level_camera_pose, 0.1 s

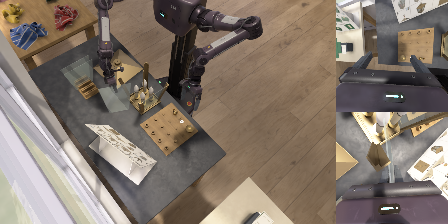R -241 1560 996, 25 93 -28, 24 -34 -91, 13. L 208 1328 779, -9 88 -46, -52 35 78, 110. Base. Camera 1725, 6 88 48, 100 -7 0
R440890499525593472524466409013 L552832445491588454448535578110 B500500500

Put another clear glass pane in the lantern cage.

R440890499525593472524466409000
